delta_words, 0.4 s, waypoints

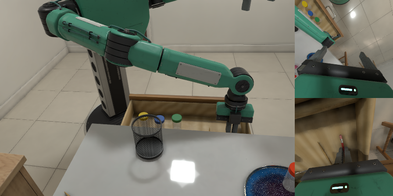R 237 602 546, -4 98 -17, 98 0 -22, 6. L 306 193 681, 0 100 0, 82 0 57, 110. Camera 616, -6 60 80, 100 9 0

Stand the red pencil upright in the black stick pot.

R left 54 up 125 away 74 tipaway 19 cw 9 tipright 6 close 6 L right 0 tipaway 0
